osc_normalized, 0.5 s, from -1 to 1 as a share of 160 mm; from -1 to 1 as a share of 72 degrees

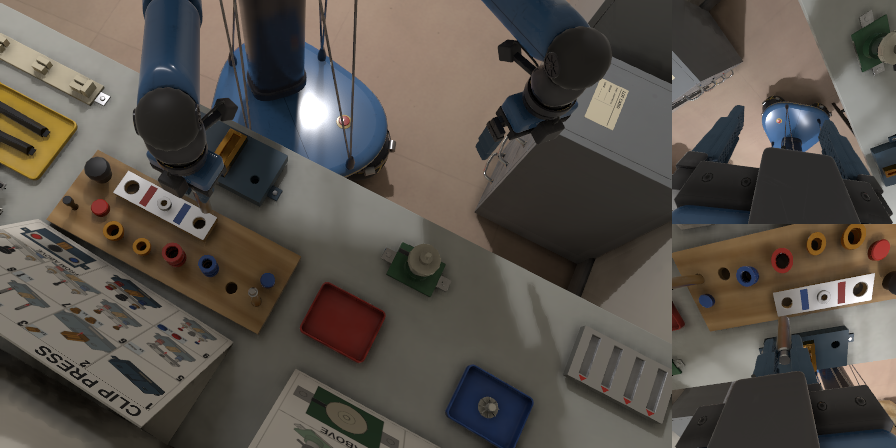R 450 -308 167, 0 0 -100, -75 -66 0, 19. L 553 186 203, 0 0 -100, 0 -100 0, 94. Base. Camera 812 -277 1011, -26 17 -95, 36 93 7

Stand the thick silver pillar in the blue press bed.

[-0.721, 0.028, -0.147, 0.000, 0.000, 0.000, 0.79, 0.000, 0.000, 0.000, 0.000, 0.000, 0.000, -1.00, 0.000, 0.000, 0.000]
